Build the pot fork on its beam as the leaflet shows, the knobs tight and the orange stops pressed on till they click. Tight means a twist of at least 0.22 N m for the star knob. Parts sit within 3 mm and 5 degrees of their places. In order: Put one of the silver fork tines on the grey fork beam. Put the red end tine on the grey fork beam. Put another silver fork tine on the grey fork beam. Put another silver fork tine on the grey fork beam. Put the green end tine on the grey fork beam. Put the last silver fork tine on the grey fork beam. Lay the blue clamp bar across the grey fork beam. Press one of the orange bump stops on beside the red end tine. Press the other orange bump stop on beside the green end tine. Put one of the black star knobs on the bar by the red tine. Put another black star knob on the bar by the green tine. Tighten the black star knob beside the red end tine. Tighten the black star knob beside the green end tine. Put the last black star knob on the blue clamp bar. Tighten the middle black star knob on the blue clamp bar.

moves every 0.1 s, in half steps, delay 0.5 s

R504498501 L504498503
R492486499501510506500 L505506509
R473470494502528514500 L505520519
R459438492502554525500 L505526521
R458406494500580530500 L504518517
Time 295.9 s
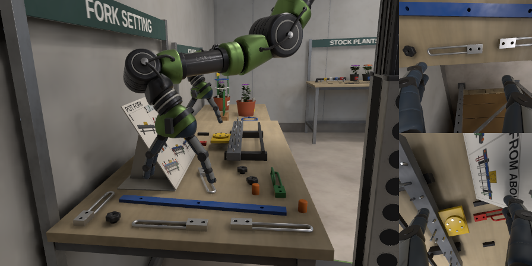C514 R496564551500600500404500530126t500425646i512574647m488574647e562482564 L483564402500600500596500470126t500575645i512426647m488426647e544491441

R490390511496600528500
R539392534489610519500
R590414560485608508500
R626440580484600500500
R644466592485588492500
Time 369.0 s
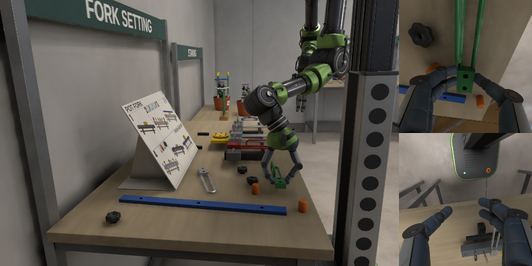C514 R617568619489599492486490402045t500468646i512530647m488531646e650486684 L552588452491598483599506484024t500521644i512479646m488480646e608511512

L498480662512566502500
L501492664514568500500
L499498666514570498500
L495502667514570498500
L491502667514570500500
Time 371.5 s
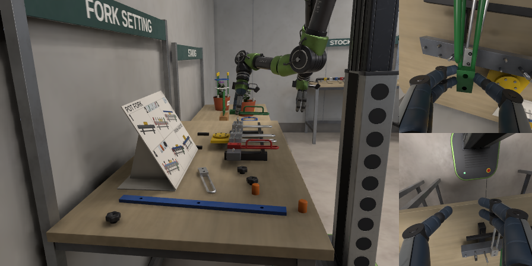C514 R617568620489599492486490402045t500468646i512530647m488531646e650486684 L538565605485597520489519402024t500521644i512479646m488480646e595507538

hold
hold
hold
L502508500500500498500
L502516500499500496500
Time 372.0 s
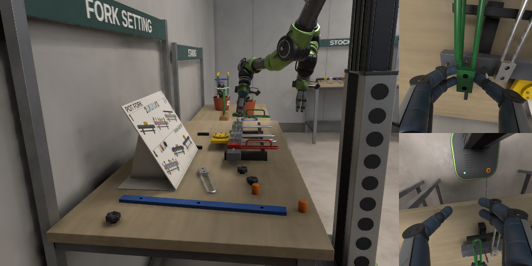C514 R617568620489599492486490402045t500468646i512530647m488531646e649486684 L544573624485598508484505401024t500521644i512480646m488480646e590497560

L502526500501500494500
L502530498
L504530497501500496500
L502528498
L502524498
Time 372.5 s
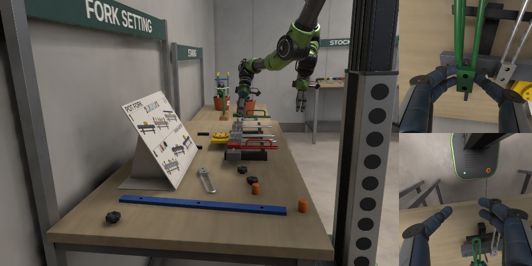C514 R617568620489599492486490402045t500468646i512530647m488531646e650486684 L544573624485599508484505401024t500521644i512480646m488480646e590496560

L502522498
L502514498
hold
hold
hold
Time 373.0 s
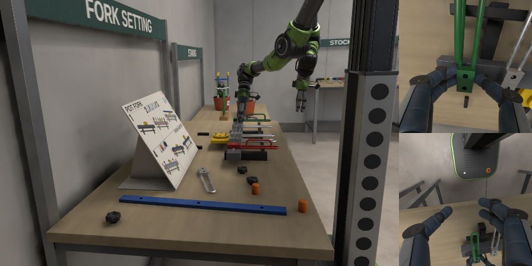C514 R617568620489599492486490402045t500468646i512530647m488531646e650486684 L544579624488599508484506401024t500521644i512480646m488480646e588494563

L502502498t500486496i500513496m500513496
Lt500495499i500504499m500504499
Lt500501500i500499500m500499500
Lt500502500i500498500m500498500
Lt500503500i500497500m500497500
Lt500504500i500496500m500496500
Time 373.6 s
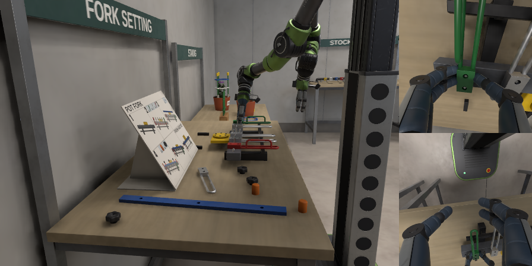C514 R617568620489599492486490402045t500468646i512530647m488531646e650486684 L544582624488599508484506401024t500521644i512480646m488480646e587493564

Lt500511501i500491500m500491500
Lt500513501
Lt500514502
Lt500513502m500497500
L501498494t500511502
L496476501504492501500t500510502
L487446506511480504500
L470416501522462509500t500503501
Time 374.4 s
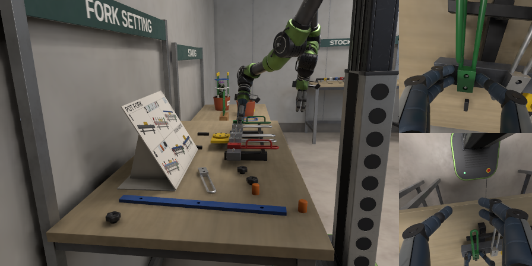C514 R617568620489599492486490402045t500468646i512530647m488531646e650486684 L544582624488599508484506401040t500528644i512471646m488471646e587493565

L453402481530448514500t500499500
L438416449535436517500t500499500
L427440420535430517500t500499500
L437474390534424511500t500496499
L444490373532414509500t500494499
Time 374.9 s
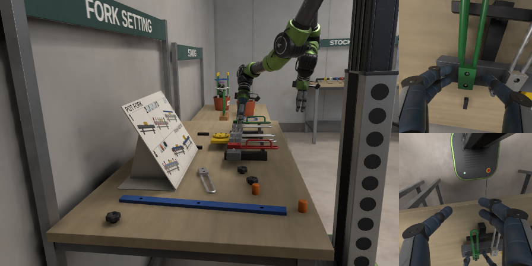C514 R617568620489599492486490402045t500468646i512530647m488531646e650486684 L544579625487599509488507401055t500541646i512469646m488469646e588494563

L455496361529406506500
L464498354527398504500
L473498348526390500500
L477498348524384496500
L480498351523380494500
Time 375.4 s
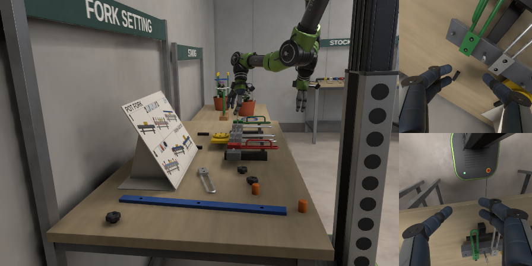C514 R617568620489599492486490402045t500468646i512530647m488531646e649486684 L533565616472593522528530409052t500538646i512468646m488469646e590503547

L482498357521378491500
L485496363521374489500
L488494370518370487500
L489494376518368485500
L490496382518366483500
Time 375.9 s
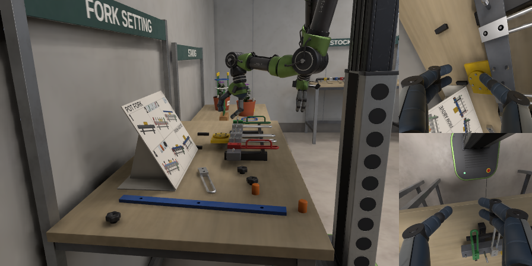C514 R617568620489599492486490402045t500468646i512530647m488531646e650486684 L524565587456589513578545456048t500533645i512468646m488469646e597509528

L489496386518366483500
L485496391518364483500
L482494394516362483500
L478494394518362483500
L470494395518362485500
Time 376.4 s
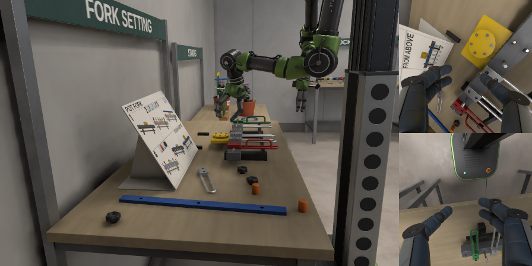C514 R617568620489599492486490402045t500468646i512530647m488531646e650486684 L521564559463592489584539539048t500533645i512468646m488469646e603511519

L464496394518364487500
L453496390519364491500
L444498387519366495500
L435502380520368499500
L431508377519372503500
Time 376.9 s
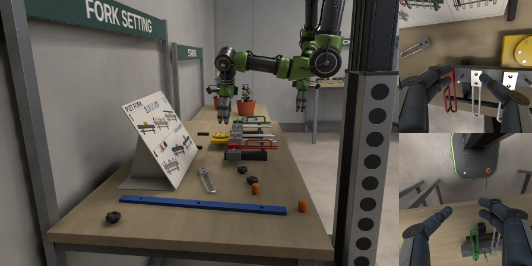C514 R617568620489599492486490402045t500468646i512530647m488531646e650486684 L518563537492597478518523596048t500533645i512468646m488469646e604511516

L428518375515380506500
L433536379513388506500
L445568393509400507500
L464600412507412505500
L483610444502432502500
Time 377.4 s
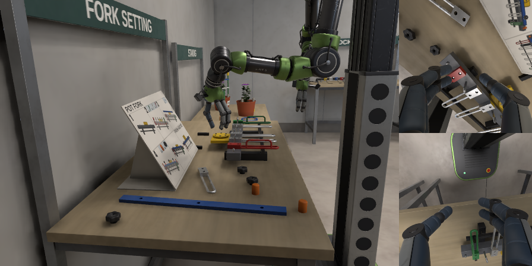C514 R617568620489599492486490402045t500468646i512530647m488531646e650486684 L509563516513599497433511573048t500533645i512468646m488469646e599510513

L500602472500452500500
L504568489498472500500
hold
hold
hold
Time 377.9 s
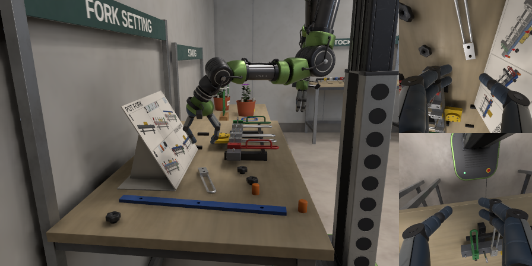C514 R617568620489599492486490402045t500468646i512530647m488531646e650486684 L496572493506599515400505507048t500533645i512468646m488469646e593509509

hold
hold
L502514502t500498500i500501500m500501500
L504528501t500494499i500504500m500504500
L504546501t500498500i500501500m500501500
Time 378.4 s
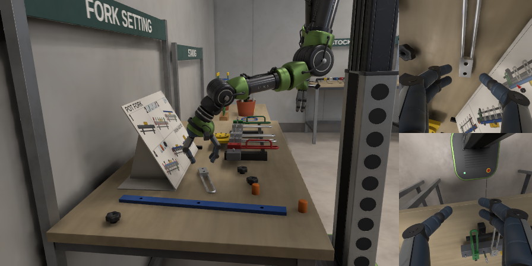C514 R617568620489599492486490402045t500468646i512530647m488531646e650486684 L496586490502599517401505484048t500533645i512468646m488469646e592509508

L504556501500502500500t500494499i500505500m500505500
L504554499t500502500i500499500m500499500
L504544499
L502526500t500503501
hold
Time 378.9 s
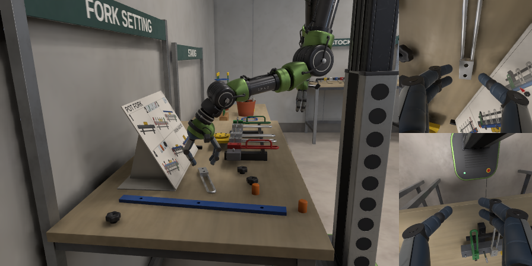C514 R617568620489599492486490402045t500468646i512530647m488531646e650486684 L496588490502599516401505485043t500530645i512470646m488470646e591509508

Lt500502501
Lt500503501
Lt500504501
hold
Lt500493501i500508501m500508501
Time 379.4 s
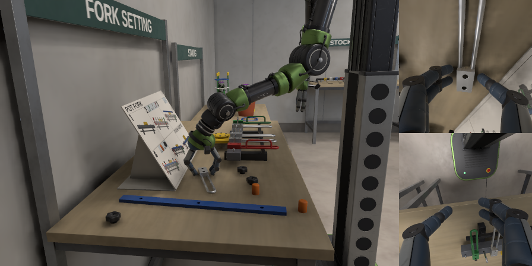C514 R617568620489599492486490402045t500468646i512530647m488531646e650486684 L496597490502599516401505485042t500529645i512470646m488470646e588508507

Lt500499500i500501500m500501500
Lt500490498i500508499m500508499
Lt500479493i500515496m500515496
Lt500473490i500520494m500520494
Lm500517494
L500488500502504500500t500480492i500518495m500519494
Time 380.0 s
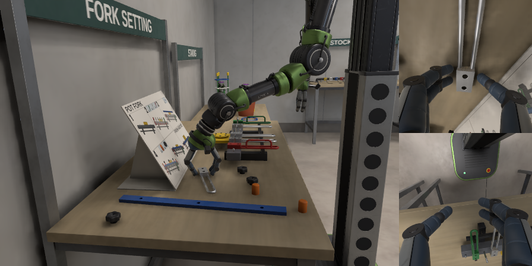C514 R617568620489599492486490402045t500468646i512530647m488531646e650486684 L496597490501599516401504485039t500528645i512472647m488472647e588508507

L496462499502510500500
L492422499502520502500t500483494i500516496m500517495
L490382501503532504500t500487496i500512496m500512496
L498362512500544502500t500486495i500513496m500513496
L513364530498554502500t500483493i500515495m500515495
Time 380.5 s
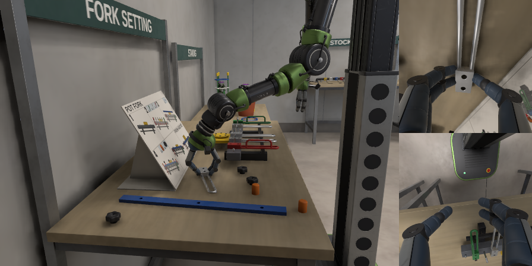C514 R617568620489599492486490402045t500468646i512530647m488531646e650486684 L496597490502599516401505485024t500519643i512478645m488478646e588508507

L530384548496562499500t500480492i500516494m500517494
L541412558495568497500t500479491i500517494
L548436564493570497500t500479491i500518494m500518494
L555456567493574495500
L559470566491576495500
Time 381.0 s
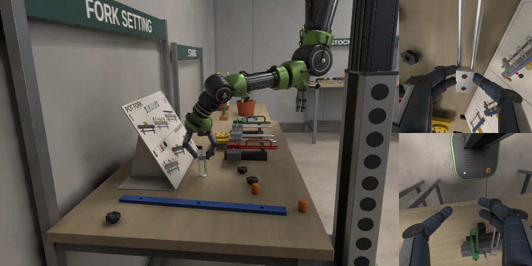C514 R617568620489599492486490402045t500468646i512530647m488531646e650486684 L495579491504599516400504504025t500520644i512478646m488478646e590508508

L559480566489578496500
L558488564488582498500
L554494561488584500500
L549498559488586502500
L543500558488586504500
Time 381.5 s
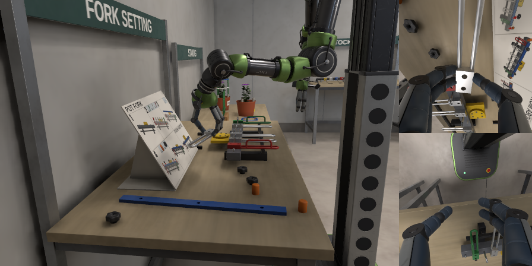C514 R617568620489599492486490402045t500468646i512530647m488531646e650486684 L503564503511599508413506548024t500519643i512478646m488478646e595510510

L537500557487588506500
L534502553487590506500
L528502552487590508500
L524502549487590510500
L520502550487588510500
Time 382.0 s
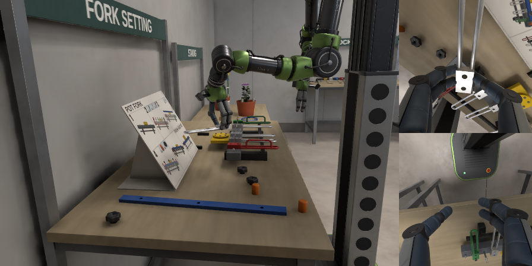C514 R617568620489599492486490402045t500468646i512530647m488531646e650486684 L513562515512599491453513587024t500519643i512478646m488478646e600510513

L516502550488588512500
L512502551488588512500
L510502551486588512500
L508502551486588512500t500480492
L508502551486588512500
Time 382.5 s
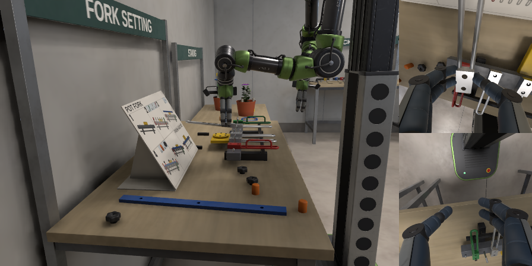C514 R617568620489599492486490402045t500468646i512530647m488531646e650486684 L519563525496598479512522597024t500519643i512478646m488478646e604511515

L506502554487590510500
L506502556487590510500
L505502558485592510500
L503502560485592510500
L503500562483592511500
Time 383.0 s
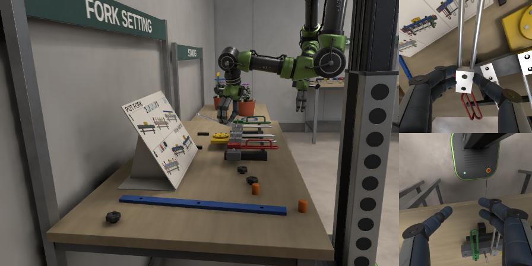C514 R617568620489599492486490402045t500468646i512530647m488531646e650486684 L520563536474594478563534570024t500519644i512478646m488479646e607511515

L504500564483592509500
L506498568483592507500
L507500570481592505500
L509500573480594503500
L513502573478594501500
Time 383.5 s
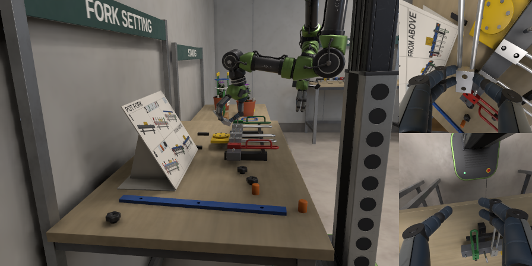C514 R617568620489599492486490402045t500468646i512530647m488531646e650486684 L520564548457590491588544516024t500519644i512478646m488479646e608511516

L519504572476594500500
L527508569473592496500
L532512564471592492500
L539516557468590491500
L548518551466592487500
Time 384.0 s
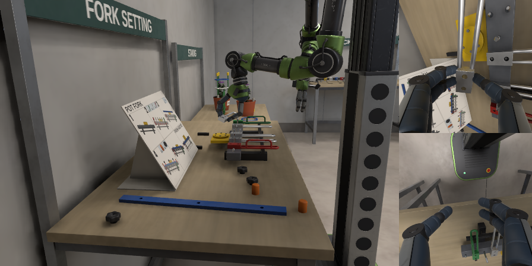C514 R617568620489599492486490402045t500468646i512530647m488531646e650486684 L521564562453588509577546455024t500519644i512478646m488479646e606511518

L556516546464594487500
L556520536465586485500
L551532519467568483500
L539534504474544486500
L524524498484524490500
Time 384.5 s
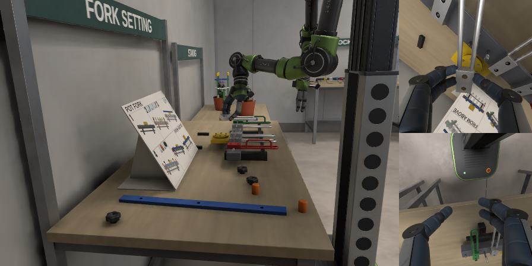C514 R617568620489599492486490402045t500468646i512530647m488531646e650486684 L527567576466592518533529410024t500519644i512478646m488479646e603510522

hold
hold
L501500496
hold
hold
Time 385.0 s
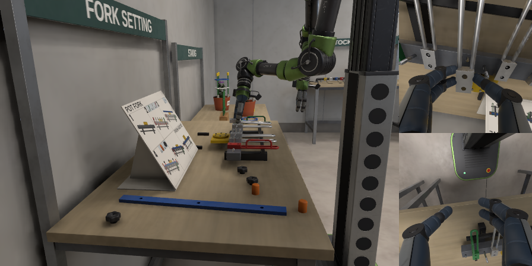C514 R617568620489599492486490402045t500468646i512530647m488531646e650486684 L537572582484598509487507401024t500519644i512478646m488479646e601510526

hold
hold
L501500496
hold
hold
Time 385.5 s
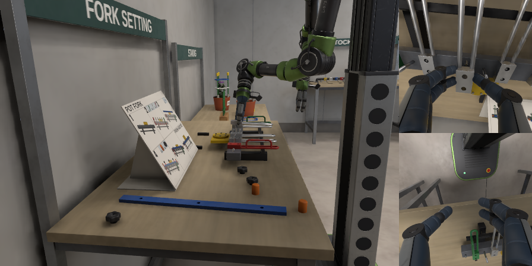C514 R617568620489599492486490402045t500468646i512530647m488531646e650486684 L537573581485599508484505401024t500519644i512478646m488479646e601510527

L504508497500500498500
L504516497499502496500
L504526497499502494500
L502530498499502494500
L502532498
L502528500
L502526500
L502522498
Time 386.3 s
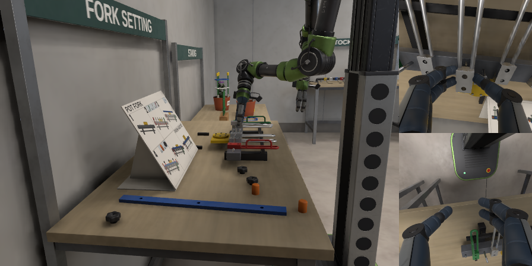C514 R617568620489599492486490402045t500468646i512530647m488531646e650486684 L538575581486599508484505401024t500519644i512478646m488479646e601510527

L502514498
hold
L502504498
hold
hold
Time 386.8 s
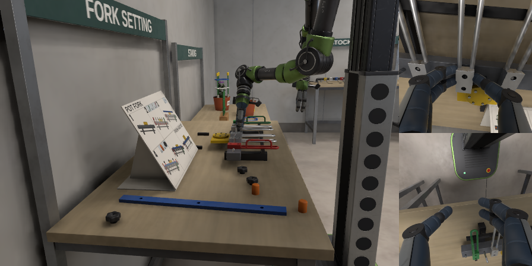C514 R617568620489599492486490402045t500468646i512530647m488531646e650486684 L538581581489599507484505401024t500519644i512478646m488478646e600509528

hold
Lt500490497i500509497m500509498
Lt500499500i500501500m500501500
Lt500502500i500499500m500499500
Lt500503500i500497500m500497500
Lt500504500i500496500m500496500
Lt500508501i500493500m500493500
Lt500511502i500492501
Lt500512502i500492501
Lt500513503i500496501
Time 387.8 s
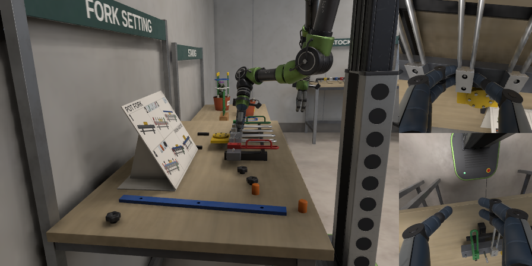C514 R617568620489599492486490402045t500468646i512530647m488531646e650486684 L538582582489599507484505402027t500521644i512477646m488477646e600509529

Lt500513502i500499500
L501490492t500513502i500501500
L501462492t500512502
L493436469
L479418430500500500500t500501501
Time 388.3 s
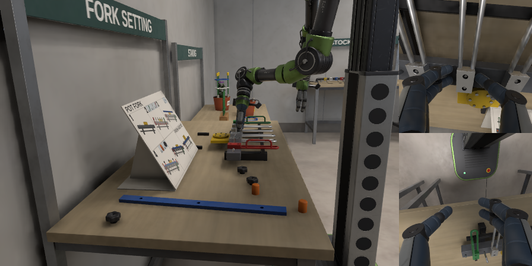C514 R617568620489599492486490402045t500468646i512530647m488531646e650486684 L538582582489599507484505401040t500526644i512469647m488470646e600509529

L466426386498500500500t500498500
L457450351494500499500t500494500
L454472333491502497500t500493499
L451486325490502498500
L451494323488502498500
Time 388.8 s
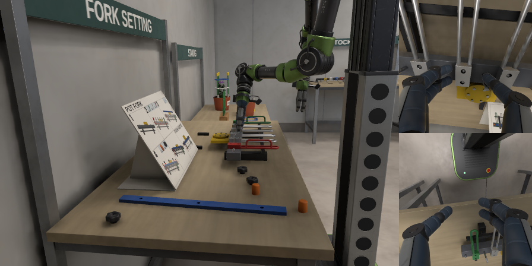C514 R617568620489599492486490402045t500468646i512530647m488531646e650486684 L537576580489599507484505401053t500540646i512469647m488470646e601510527

L451498323486502500500
L451500323484502500500
L451500321484502500500
L451500321484500498500
L451500321484500498500
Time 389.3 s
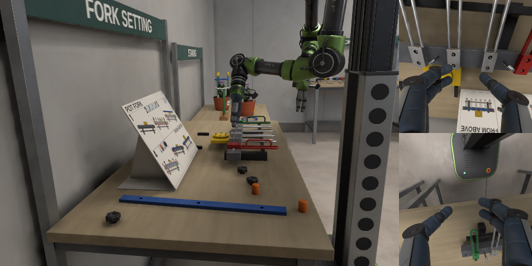C514 R617568620489599492486490402045t500468646i512530647m488531646e650486684 L528568550491599504483502402046t500533646i512469647m488470646e607511517

L451500321484502498500
L451498321484502498500
L451498323484502498500
L451498323484502498500
L451498323484502500500
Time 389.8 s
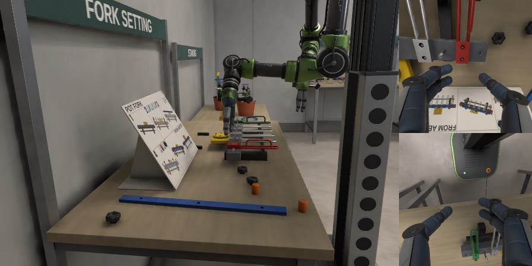C514 R617568620489599492486490402045t500468646i512530647m488531646e650486684 L518568515492600495482494402046t500532646i512469647m488470646e610511515

L451500321486502500500
L451504321488502500500
L451510323488502500500
L453530335490500500500
L460560354490500500500
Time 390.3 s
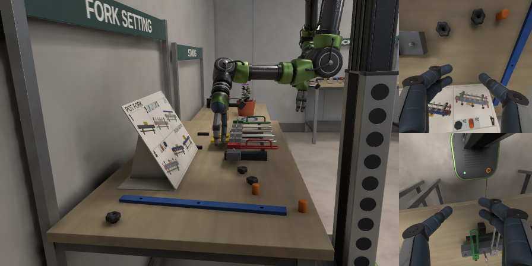C514 R617568620489599492486490402045t500468646i512530647m488531646e650486684 L508568480494599486480485403046t500532646i512469647m488470646e602511514

L471584391
L484590436
L494574473
L501544494
hold
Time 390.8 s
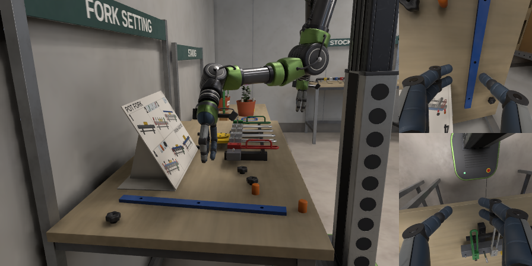C514 R617568620489599492486490402045t500468646i512530647m488531646e650486684 L498571446495598479479478405046t500532646i512469647m488470646e586507506

L502504502
hold
hold
L500514500t500496500i500504500m500503500
L502530502t500494499i500505499m500504500
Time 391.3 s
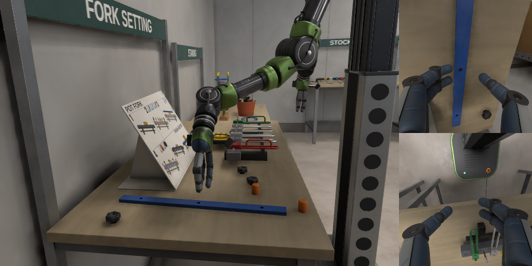C514 R616568619489599492486490402045t500468646i512530647m488531646e650486684 L495585435495597477479476405046t500532646i512469647m488470646e574502498

L503548504500502500500t500497500i500503500m500502500
L503558504t500493498i500505499m500505499
L500556502t500486496i500511498m500510498
L502546502t500501500i500500501m500500501
L502528502i500497501
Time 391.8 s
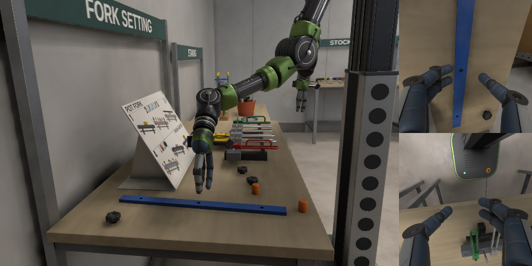C514 R617568620489599492486490402045t500468646i512530647m488531646e650486684 L495587435495597476479476405043t500531646i512471647m488471646e574502498

hold
Lt500504501i500492502m500493502
Li500491502m500492502
Li500489503m500490503
Li500488503m500489503
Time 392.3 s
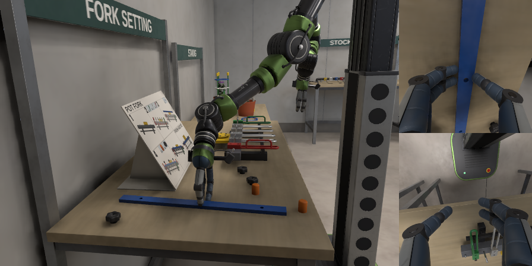C514 R617568620489599492486490402045t500468646i512530647m488531646e650486684 L495597435495597476478475406026t500522644i512479645m488478645e567498494

Lt500492500i500503502m500503502
Lt500489500i500506502m500507502
Lt500489500i500503502
Lt500501500i500498502m500501502
Lt500496498i500501500m500499500
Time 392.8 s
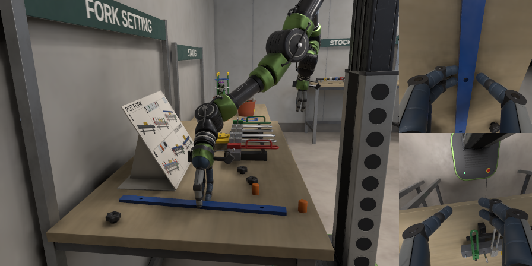C514 R617568620488599492486490402045t500468646i512530647m488531646e650486684 L495597435494597476478476406032t500528645i512479645m488479645e565496494

Lt500487494i500508497m500507497
Lt500477490i500514494m500514494
Lt500478490i500516494m500515494
hold
hold
